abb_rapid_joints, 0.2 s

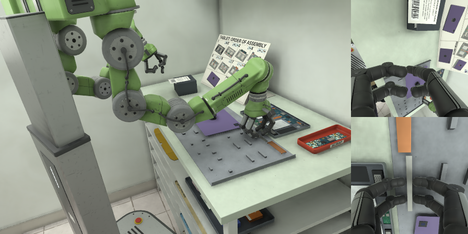R joints 30 -6 55 66 116 153 -70, 453 -409 6, 1 0 -100, -92 40 -1, 11, tips 19 -13 131, 18 13 130, -18 13 130, -18 -14 131. L joints 4 -27 79 88 131 163 -94, 470 131 179, 35 -34 -87, 75 -45 48, 0, tips 0 0 147, 18 -11 108, -18 -11 108, -18 11 109. Torso joints 665. Base. Camera -306 -848 540, 58 68 -45, 72 -68 -12
T_ROB_R: MoveAbsJ [29.8,-5.7,55.0,65.9,116.0,153.0,-70.4], vmax, fine, tool0;
T_ROB_R: g_MoveTo 10.9;
T_ROB_R: Set_thumb [18.5,-13.4,130.7];
T_ROB_R: Set_index [18.4,13.4,130.4];
T_ROB_R: Set_middle [-18.4,13.3,130.4];
T_ROB_R: Set_ring [-18.4,-13.5,130.6];
T_ROB_L: MoveAbsJ [3.9,-26.5,79.0,88.0,131.0,163.1,-94.3], vmax, fine, tool0;
T_ROB_L: g_MoveTo 0.0;
T_ROB_L: Set_thumb [-0.1,-0.3,147.1];
T_ROB_L: Set_index [18.4,-11.1,108.5];
T_ROB_L: Set_middle [-18.4,-11.0,108.2];
T_ROB_L: Set_ring [-18.4,11.0,108.6];
Set_torso [664.7];
Set_base [0.0,0.0,0.0];

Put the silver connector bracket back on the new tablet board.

T_ROB_R: MoveAbsJ [29.7,-5.7,54.5,66.1,116.2,152.7,-70.0], vmax, fine, tool0;
T_ROB_R: g_MoveTo 11.1;
T_ROB_R: Set_thumb [18.5,-13.3,130.6];
T_ROB_R: Set_index [18.4,13.6,130.0];
T_ROB_R: Set_middle [-18.4,13.5,129.9];
T_ROB_R: Set_ring [-18.4,-13.7,130.1];
T_ROB_L: Set_thumb [-0.2,-0.3,147.1];
T_ROB_L: Set_index [18.4,-11.5,108.4];
T_ROB_L: Set_middle [-18.4,-10.8,107.9];
T_ROB_L: Set_ring [-18.4,11.1,108.8];
Set_base [0.1,0.0,0.0];
